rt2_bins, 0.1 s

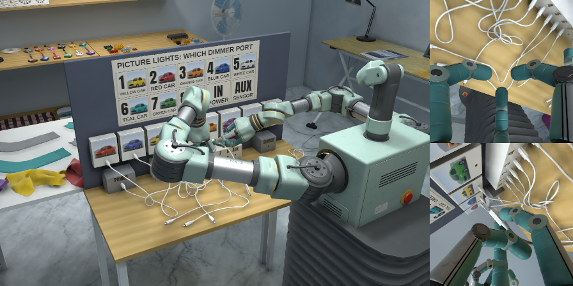R 569 179 171, 50 69 -53, -84 24 -49, 19, tips 0 28 102, 8 1 146, -15 6 150. L 477 319 207, 28 -16 -95, 82 -47 32, 28, tips 0 22 133, 19 -11 133, -19 -10 132. Base. Camera -650 927 924, 76 -46 -47, -51 -86 0

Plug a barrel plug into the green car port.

0 133 134 126 123 126 121 248 128 128 128 128 128 128 128 128 128 122 137 128 132 135 138 205 128 128 128 128 128 128 128 128 128 128 128 128
